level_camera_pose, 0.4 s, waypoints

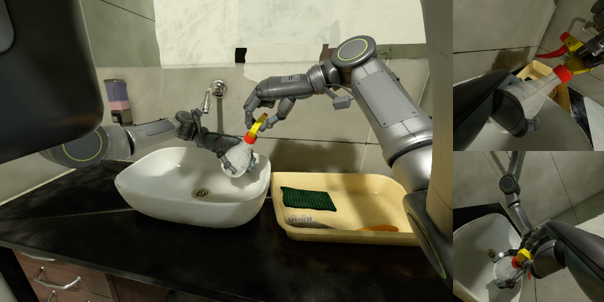R 84 134 534, -30 84 45, -92 -38 10, 11, tips 17 43 147, 28 75 148, 5 69 148, -12 51 67, -26 50 61. L 45 280 578, 43 58 -70, -84 -3 -54, 51, tips 19 -21 146, 25 -91 148, 5 -88 148, -14 -92 143, -33 -100 129. Camera 415, -1 36 93, 100 2 0
R521533383470584545408462510011t500500500i500500500m500500500r500500500l500500500 L511570394543558430416497446051t500500500i500500500m500500500r500500500l500500500

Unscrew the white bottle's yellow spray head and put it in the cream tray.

R521531382469584544408484465000t504539480i497482494m501480490 L511570394542558430416496446034t503458489i499524496m500510498r500506500l500505501
